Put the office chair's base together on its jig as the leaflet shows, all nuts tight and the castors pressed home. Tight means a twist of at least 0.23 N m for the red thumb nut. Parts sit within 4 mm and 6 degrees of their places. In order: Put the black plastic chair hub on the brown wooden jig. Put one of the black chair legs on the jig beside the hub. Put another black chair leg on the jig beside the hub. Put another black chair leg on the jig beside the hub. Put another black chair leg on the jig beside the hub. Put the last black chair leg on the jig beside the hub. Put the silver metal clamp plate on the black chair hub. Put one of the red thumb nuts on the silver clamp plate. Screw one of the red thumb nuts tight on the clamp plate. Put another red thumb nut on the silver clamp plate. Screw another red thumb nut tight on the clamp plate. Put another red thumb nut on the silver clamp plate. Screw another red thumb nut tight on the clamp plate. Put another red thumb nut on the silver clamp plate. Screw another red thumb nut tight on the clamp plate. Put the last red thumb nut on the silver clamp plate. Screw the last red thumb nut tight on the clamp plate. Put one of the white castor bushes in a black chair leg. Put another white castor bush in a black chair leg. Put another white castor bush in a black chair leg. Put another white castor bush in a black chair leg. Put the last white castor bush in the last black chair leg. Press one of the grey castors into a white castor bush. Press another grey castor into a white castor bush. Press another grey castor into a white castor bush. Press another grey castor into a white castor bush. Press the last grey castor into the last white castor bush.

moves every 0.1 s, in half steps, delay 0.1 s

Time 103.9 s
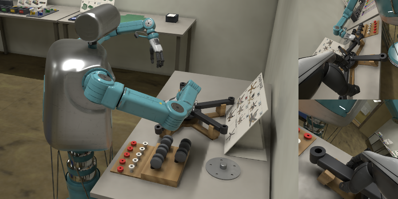C526 R529708620500600499420501560033t513520624i524568625m506569625e526658543 L512666707500600500449500586055t515488625i524418626m506418626e433630729

Ri500511500m500511501
Rt501496500
hold
hold
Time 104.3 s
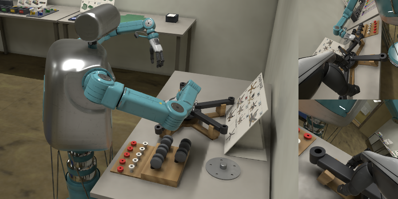C526 R529708620500600499420501560053t514512624i524580625m506580626e526658543 L512666707500600500449500586055t515488625i524418626m506418626e433630729

hold
hold
R500492500511496494500
R500486500522494486500
R500482498527496483500
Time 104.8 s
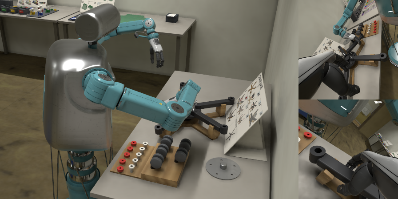C526 R529707620503600504419500559054t515512624i524581625m506581626e526658542 L512666707500600500449500586055t515488625i524418626m506418626e433630729

R500482498526496485500
R500488498515496491500
R500496500506498497500
hold
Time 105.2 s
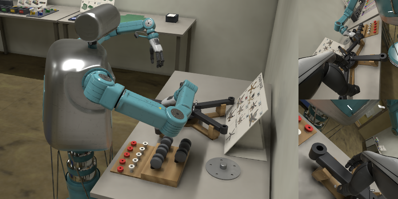C526 R529704621512598518418499557054t515512624i524581625m506581626e526659533 L512666707500600500449500586055t515488625i524418626m506418626e433630729

Rt500505500i500497500m500497500
Rt500507500i500495500m500495500
Ri500495500m500495500
Rt500505500i500495500m501495500
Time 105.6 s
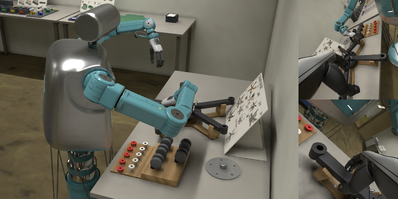C526 R529704621512598519418499557045t515517624i524577625m506577626e526659533 L512666707500600500449500586055t515488625i524418626m506418626e433630729

Rt500504500i500495500m501495500
Rt500504500i500495500m500495500
Rt500504500i500495500m500494500
Rt500504500i500495500m500494500
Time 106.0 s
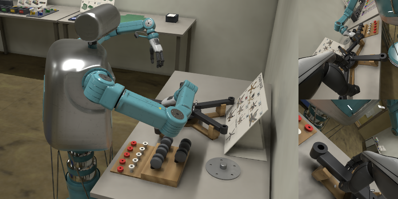C526 R529704621512598519418499557035t515521625i524571625m506571626e526659533 L512666707500600500449500586055t515488625i524418626m506418626e433630729

Rt500499500i500495500m500494500
Rt500501500i500499500m500499500
Rt501515497i499495499m499494498
Rt503529491i498490496m499489495
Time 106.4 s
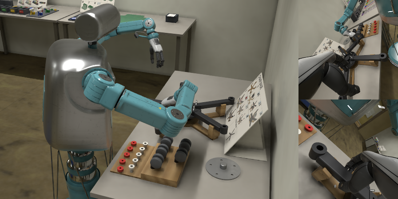C526 R529704621512598519418499557032t515521625i524568626m507567626e526659533 L512666707500600500449500586055t515488625i524418626m506418626e433630729

Rt504537486i498484494m499484492
Rt504535487
Ri498483495m499483493
hold
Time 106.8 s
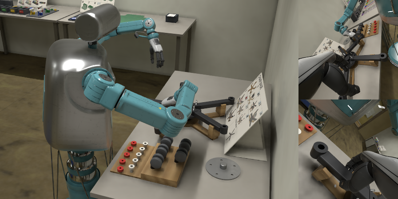C526 R529704621512598519418499557028t515524624i524567625m506567625e526659533 L512666707500600500449500586055t515488625i524418626m506418626e433630729

hold
R502494500496500503500
R502488500493500505500
R502486500491500506500e509480515
R502486500491500506500
R502486502491500506500
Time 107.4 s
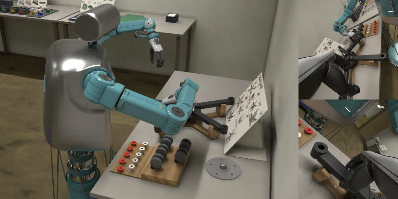C526 R529703620509598515418499557028t515525624i524567625m505567625e527657535 L512666707500600500449500586055t515488625i524418626m506418626e433630729

R500486502489500508500
R500486502489500508500
R500488500491500506500
R502488500491500506500
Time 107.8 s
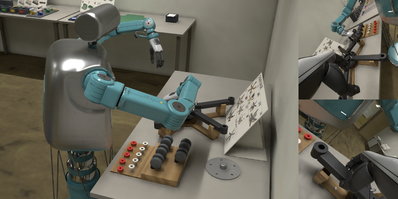C526 R529700620503600507418499557028t515525624i524568625m505567625e528654539 L512666707500600500449500586055t515488625i524418626m506418626e433630729

R500490502491500506500
R501492504493500505500t503534487
hold
hold
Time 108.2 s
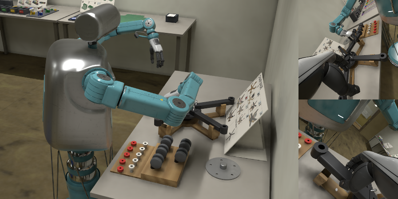C526 R530698620499600501418499557028t515525624i524567625m505567625e528653543 L512666707500600500449500586055t515488625i524418626m506418626e433630729

R500498500
hold
hold
R500504500
R500510500498500500500
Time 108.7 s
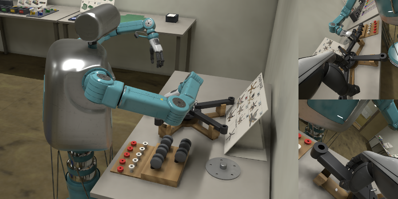C526 R530698620499600501418499557028t515525624i524567625m505567625e528653543 L512666707500600500449500586055t515488625i524418626m506418626e433630729

R500514500
R500514500
R500514500500500502500
R500514500
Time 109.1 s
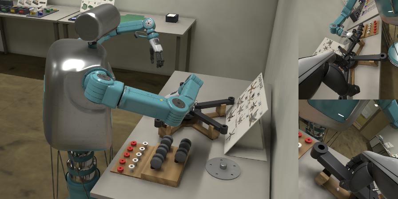C526 R530700620499600500418499557028t515525624i524567625m505567625e528654544 L512666707500600500449500586055t515488625i524418626m506418626e433630729

R500508500
R500502500
hold
Rt502534487
R500500500
